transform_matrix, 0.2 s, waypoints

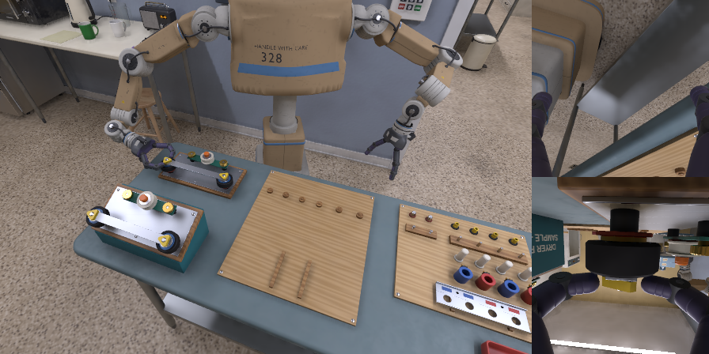R 294 -441 952, 46 85 -24, -88 48 0, 35, tips 0 -26 130, 0 25 131. L 292 340 916, 9 -24 -97, 94 34 0, 126, tips 0 75 146, 0 -74 147. Base. Camera 1078 -120 1653, -70 3 -71, 4 100 0
right matrix: -0.115 -0.879 0.463 0.294 -0.214 0.477 0.852 -0.441 -0.970 -0.001 -0.243 0.952; gripper: 0.035; thumb: 0.000 -0.026 0.130; index: 0.000 0.025 0.131
left matrix: -0.327 0.941 0.085 0.292 0.910 0.338 -0.239 0.340 -0.254 -0.001 -0.967 0.916; gripper: 0.126; thumb: 0.000 0.075 0.146; index: 0.000 -0.074 0.147
base: 0.000 0.000 0.000

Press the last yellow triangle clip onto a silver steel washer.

right matrix: -0.114 -0.879 0.464 0.294 -0.212 0.478 0.853 -0.441 -0.971 -0.001 -0.241 0.952; gripper: 0.033; thumb: 0.000 -0.023 0.130; index: 0.000 0.023 0.131
left matrix: -0.327 0.941 0.085 0.292 0.910 0.338 -0.240 0.340 -0.254 -0.001 -0.967 0.916
